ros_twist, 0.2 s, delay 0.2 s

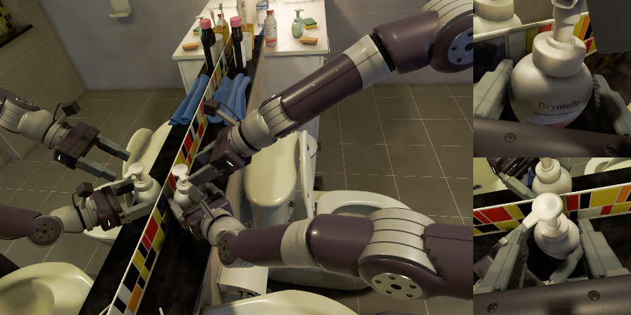R 701 -109 151, 79 3 -61, 3 -100 -1, 56. L 743 -105 58, 68 -69 -23, -72 -70 -1, 82. Camera 484 321 616, 21 -69 -69, -98 -17 -13

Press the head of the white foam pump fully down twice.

right_twist: {linear: {x: 0.115, y: 0.006, z: 0.014}, angular: {x: 0.01, y: 0.35, z: -0.27}}
right_gripper: {position: 0.008}
left_twist: {linear: {x: 0.001, y: -0.001, z: -0.002}, angular: {x: 0.00, y: 0.00, z: 0.00}}
left_gripper: {position: 0.053}
